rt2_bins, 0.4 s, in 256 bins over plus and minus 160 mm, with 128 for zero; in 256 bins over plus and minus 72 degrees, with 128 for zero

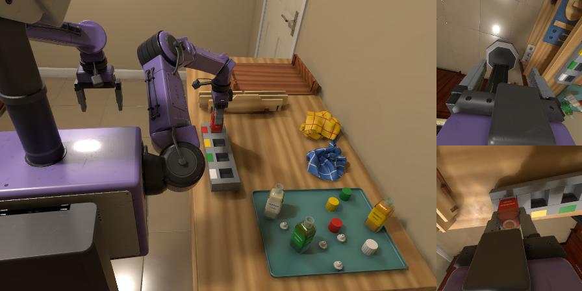R 540 -429 105, 0 1 -100, -100 3 0, 44. L 422 -41 249, 0 0 -100, 0 -100 0, 94. Base. Camera -415 -202 801, 74 -19 -65, -18 -98 8

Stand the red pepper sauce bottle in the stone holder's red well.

0 128 128 127 128 128 128 164 128 128 128 128 128 128 0 128 128 128
